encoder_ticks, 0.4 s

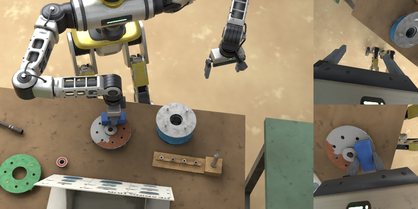R joints 89 32 -88 110 -90 92 -2, 393 -84 853, 0 0 -100, -98 18 0, 39. L joints -22 126 31 106 123 -85 30, 390 327 999, 0 0 -100, 0 -100 0, 110. Torso joints 303. Base. Camera 1332 -286 2466, -50 20 -84, 28 96 6
3064,2409,1044,3299,1021,3090,2030,39,1802,3479,2397,3249,3446,1077,2394,110,303,0,0,2048

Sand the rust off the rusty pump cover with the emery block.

3057,2467,1045,3336,1021,3087,2086,29,1801,3480,2397,3247,3447,1076,2393,110,303,0,0,2048
